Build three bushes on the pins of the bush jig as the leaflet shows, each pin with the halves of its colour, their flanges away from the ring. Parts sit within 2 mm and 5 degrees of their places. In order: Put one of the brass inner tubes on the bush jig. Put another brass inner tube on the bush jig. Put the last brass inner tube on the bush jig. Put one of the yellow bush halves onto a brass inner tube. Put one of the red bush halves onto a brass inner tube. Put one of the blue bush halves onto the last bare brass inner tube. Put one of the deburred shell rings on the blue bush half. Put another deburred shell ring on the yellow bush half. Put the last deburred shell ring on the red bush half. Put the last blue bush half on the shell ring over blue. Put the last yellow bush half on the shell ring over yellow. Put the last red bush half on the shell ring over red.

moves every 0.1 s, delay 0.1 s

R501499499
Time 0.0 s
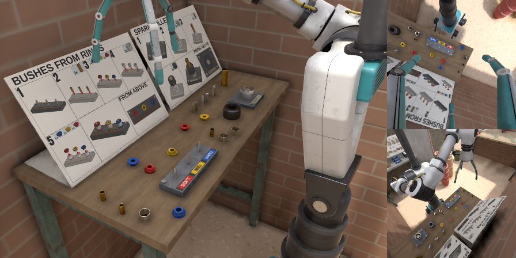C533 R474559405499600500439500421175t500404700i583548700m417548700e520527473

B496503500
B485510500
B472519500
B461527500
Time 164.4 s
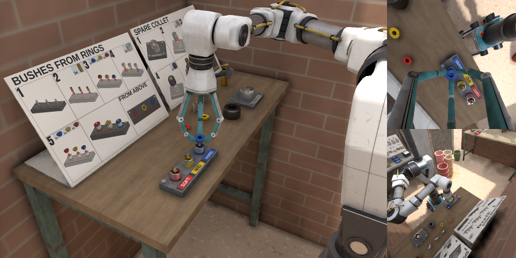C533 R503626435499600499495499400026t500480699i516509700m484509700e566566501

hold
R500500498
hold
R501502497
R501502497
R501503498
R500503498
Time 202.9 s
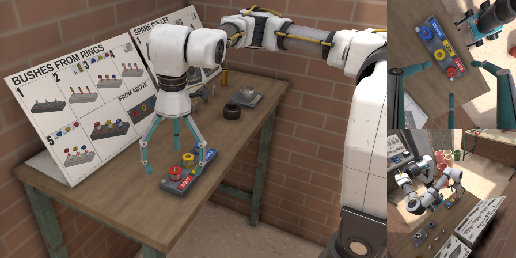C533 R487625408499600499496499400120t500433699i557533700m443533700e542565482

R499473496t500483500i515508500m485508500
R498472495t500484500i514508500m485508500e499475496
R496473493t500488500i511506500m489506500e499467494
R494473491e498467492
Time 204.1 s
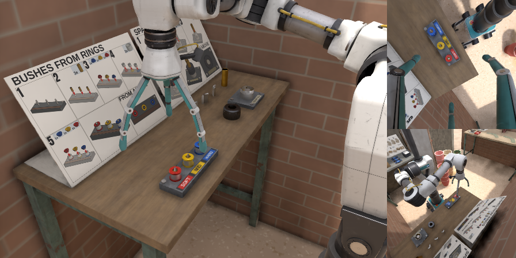C533 R482601402499600499496499400175t500404699i584548700m416548700e538546474

R496485494e500483494
R496488495
R498491496
R499494496
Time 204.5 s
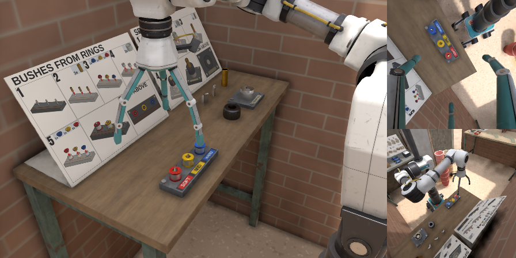C533 R481596401499600499496499400175t500404699i584548700m416548700e538539471

hold
R500498498
hold
hold
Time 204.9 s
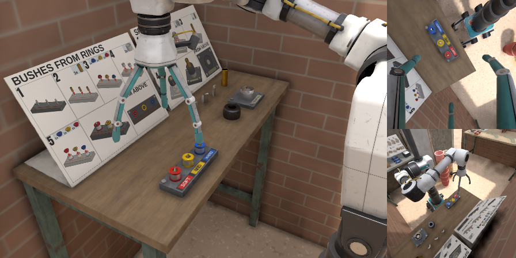C533 R480595400499600499496499400175t500404699i584548700m416548700e538538470

hold
hold
hold
hold
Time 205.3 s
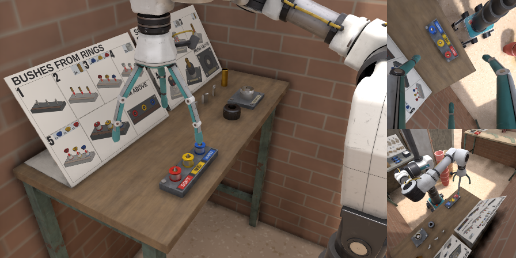C533 R480595400499600499496499400175t500404699i584548700m416548700e538538470

hold
hold
hold
hold
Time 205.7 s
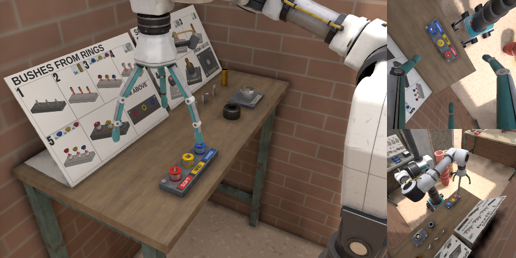C533 R480595400499600499496499400175t500404699i584548700m416548700e538538470

done
